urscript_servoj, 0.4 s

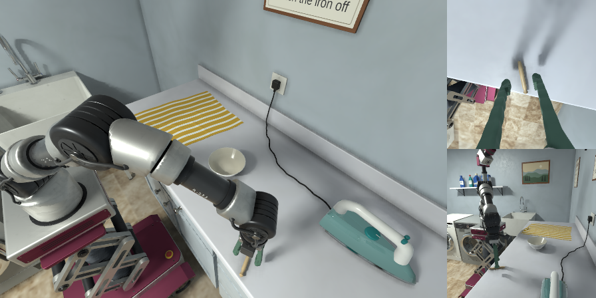R joints 55 53 2 71 0 56 -79, 422 -515 47, 0 2 -100, 43 -90 -2, 51. Torso joints 250. Camera 237 -630 707, 44 54 -71, 78 -63 0
servoj([0.9595, 0.9168, 0.0387, 1.2452, -0.0030, 0.9834, -1.3783])
rq_move(121)
set_torso([0.250])

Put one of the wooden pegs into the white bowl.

servoj([0.9636, 0.9387, 0.0379, 1.2207, -0.0052, 0.9786, -1.3829])
